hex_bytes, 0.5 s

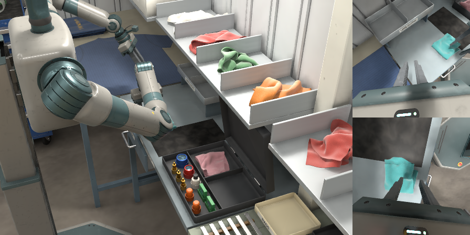R -145 1142 1603, 2 100 9, -93 5 -35, 57. L -176 1031 1862, 50 86 -8, -16 0 -99, 22. Base. Camera 1191, -1 58 82, 100 2 0

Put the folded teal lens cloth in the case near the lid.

80D80192B7FD80880B8EF800800800800800800D48800800800
